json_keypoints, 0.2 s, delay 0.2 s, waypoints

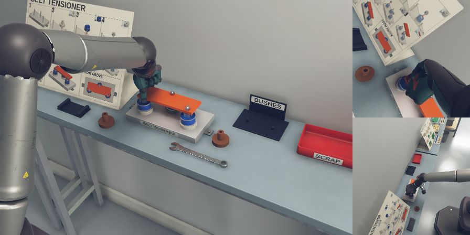R 622 76 957, -1 0 -100, 83 56 -1, 2, tips 17 34 106, 18 58 108, 6 44 70, -10 40 62, -21 39 56. Base. Camera -100 -523 1641, 64 43 -64, 52 -85 -6
{"arm": {"points": [623.0, 76.8, 1076.5, 612.4, 70.2, 956.7, 630.8, 82.5, 956.4], "thumb": [17.3, 33.8, 105.8], "index": [18.5, 58.3, 107.6], "middle": [6.0, 43.6, 70.4], "ring": [-9.6, 40.3, 62.4], "little": [-20.8, 39.3, 56.5]}, "base": [0.0, 0.0, 0.000]}

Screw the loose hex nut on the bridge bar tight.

{"arm": {"points": [619.8, 75.6, 1075.1, 609.8, 77.1, 955.1, 629.6, 74.3, 955.1], "thumb": [18.3, 43.5, 101.7], "index": [20.3, 47.1, 102.4], "middle": [6.0, 43.7, 66.3], "ring": [-9.6, 40.3, 58.4], "little": [-20.8, 39.3, 54.5]}, "base": [0.2, 0.0, 0.000]}
